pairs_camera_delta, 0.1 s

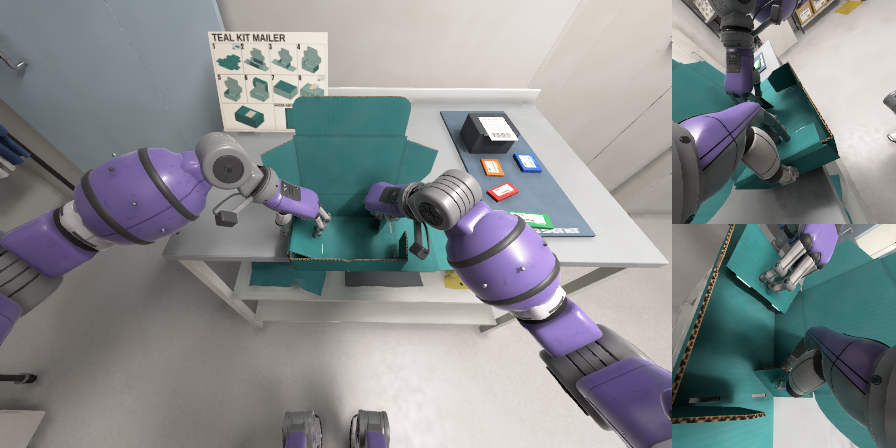R 113 -20 571, 24 24 94, -85 -42 32, 0, tips 15 39 124, 21 50 126, 5 51 123, -12 51 121. L -74 15 530, -6 53 85, -99 6 -11, 44, tips 14 -19 125, 24 -75 126, 6 -80 125, -10 -40 66. Base. Head 0 54. Camera 1326, 0 -58 -81

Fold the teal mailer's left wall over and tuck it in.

R: position x=+1 y=+2 z=+2 rotation rx=-0.4 ry=+0.0 rz=+0.0 thumb thumb_x=+5 thumb_y=+38 thumb_z=-22 index index_x=-3 index_y=-26 index_z=-14 middle middle_x=+0 middle_y=-10 middle_z=-6 ring ring_x=+0 ring_y=-3 ring_z=-2 | L: position x=-4 y=+2 z=+2 rotation rx=+0.0 ry=+0.3 rz=+0.4 grip=-6 thumb thumb_x=+1 thumb_y=-4 thumb_z=-1 index index_x=-1 index_y=+2 index_z=-1 middle middle_x=+0 middle_y=+3 middle_z=-1 ring ring_x=+0 ring_y=+0 ring_z=+0 | base forward=+0 left=+0 turn_left=+0.0 | head pan=+0.1 tilt=+0.0
